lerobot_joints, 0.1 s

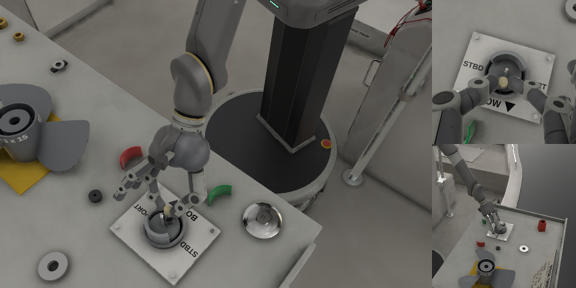R joints -41 41 -12 109 120 7 -28, 629 345 87, 47 27 -84, 50 -87 0, 12, tips 0 -20 175, 30 95 176, 0 15 177, -30 95 176. Torso joints 805. Camera 760 698 816, -33 -47 -82, -82 57 1
{"j1.pos": -41.5, "j2.pos": 41.4, "j3.pos": -12.0, "j4.pos": 109.2, "j5.pos": 120.3, "j6.pos": 7.3, "j7.pos": -27.7, "grip.pos": 8, "thumb_x.pos": 0.0, "thumb_y.pos": -19.7, "thumb_z.pos": 175.1, "index_x.pos": 30.3, "index_y.pos": 95.5, "index_z.pos": 176.1, "middle_x.pos": 0.0, "middle_y.pos": 15.3, "middle_z.pos": 177.1, "ring_x.pos": -30.3, "ring_y.pos": 95.5, "ring_z.pos": 176.1, "t1.pos": 805.1}

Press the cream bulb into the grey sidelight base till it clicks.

{"j1.pos": -42.9, "j2.pos": 42.2, "j3.pos": -13.7, "j4.pos": 109.2, "j5.pos": 121.0, "j6.pos": 8.6, "j7.pos": -28.2, "grip.pos": 0, "thumb_x.pos": 0.0, "thumb_y.pos": -12.6, "thumb_z.pos": 172.1, "index_x.pos": 30.3, "index_y.pos": 95.2, "index_z.pos": 176.3, "middle_x.pos": 0.0, "middle_y.pos": 3.6, "middle_z.pos": 172.8, "ring_x.pos": -30.3, "ring_y.pos": 95.2, "ring_z.pos": 176.3, "t1.pos": 805.1}
